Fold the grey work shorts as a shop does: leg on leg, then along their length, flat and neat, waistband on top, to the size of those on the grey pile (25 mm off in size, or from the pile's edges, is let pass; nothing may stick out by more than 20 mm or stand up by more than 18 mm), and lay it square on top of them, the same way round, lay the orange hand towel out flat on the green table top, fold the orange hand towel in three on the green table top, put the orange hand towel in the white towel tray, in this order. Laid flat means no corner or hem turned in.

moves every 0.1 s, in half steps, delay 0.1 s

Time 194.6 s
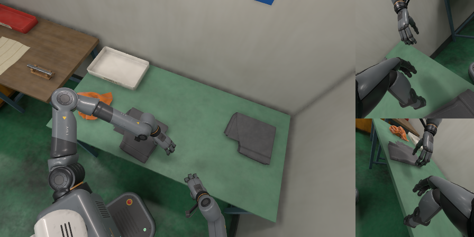C564 R541767264500600500479500598070t517503623i528590624m506590625r484590621e533671169 L507767321500600501421499562070t517497623i528410625m506410624r484410621e412675348

B500500419
L498500499 B500500422
B500500426
B500500431
B500500436
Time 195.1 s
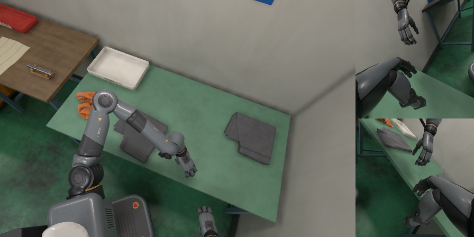C564 R548767229500600500508500600070t517503623i528590624m506590625r484590621e514671140 L531767293500600501442499581070t517497623i528410625m506410624r484410621e448675345

L499500502 B500500443
B500500450
B500500458
B500500466
R501500503 L499500502 B500500475
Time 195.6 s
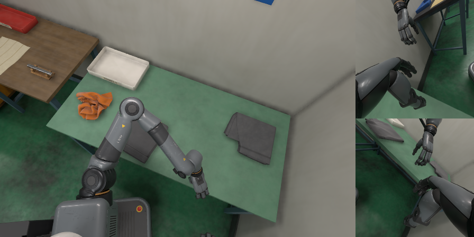C564 R547767208500600500524500597070t517503623i528590624m506590625r484590621e498671125 L542767274500600501456499590070t517497623i528410625m506410624r484410621e470675339

B500500484
R500500504 L498500503 B500500493
B505500499
R499498502 B516500501
B529500501
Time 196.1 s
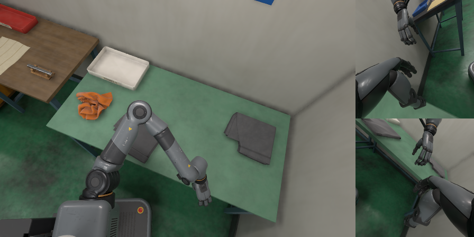C564 R548766203501600500528500596070t517503623i528590624m506590625r484590621e498671123 L545766269501600501460500592070t517497623i528410625m506410624r484410621e476675337

L509504501499500502500 B541500501
B551500501
B558500501
B562500502
B562500502
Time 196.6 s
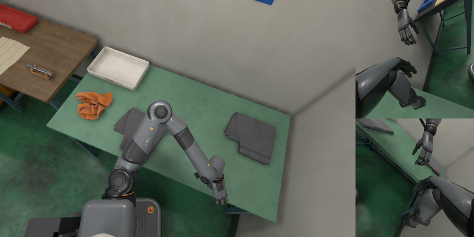C564 R577767204500600500528500596070t517503623i528590624m506590625r484590621e526671124 L574767271500600500460500592070t517497623i528410625m506410624r484410621e503675339

B560500502
B553500501
B545500501
B534500500
L494496499 B522500500
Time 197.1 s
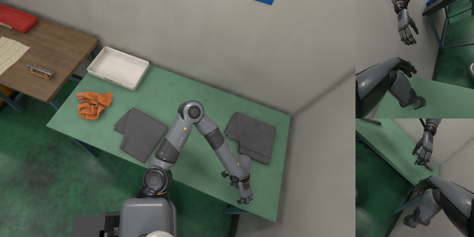C564 R603767206499600500528500596070t517503623i528590624m506590625r484590621e553671125 L599767272499600500459499591070t517497623i528410625m506410624r484410621e529675340

hold
B501500504
B499500511
B499500520
B499500529
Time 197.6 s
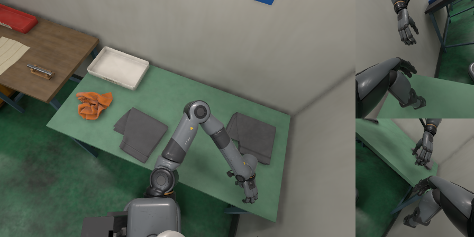C564 R606766208500600500526500597070t517503623i528590624m506590625r484590621e557671128 L601767274500600500458500591070t517497623i528410625m506410624r484410621e528675341

R502502504 L501502503 B500500536
L498500503 B500500543
B500500549
B500500554
R499500502 B500500560
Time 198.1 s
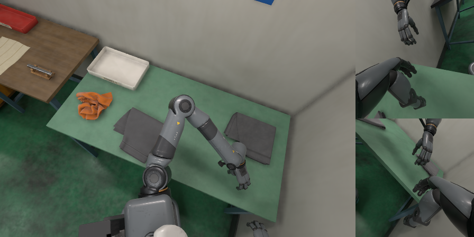C564 R607767230500600500509500600070t517503623i528590624m506590625r484590621e572671142 L590767295500600500443500582070t517497623i528410625m506410624r484410621e508675347

B500500565
L499500502 B500500571
R499498502 B500500574
B500500578
B500500582
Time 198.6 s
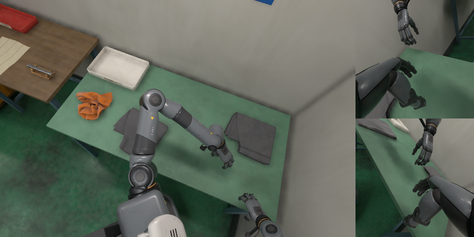C564 R601767264500600500482500598070t517503623i528590624m506590625r484590621e590671169 L568767321500600500423500564070t517497623i528410625m506410624r484410621e474675350

B500500583
B500500585
B500500585
B500500585
B500500584
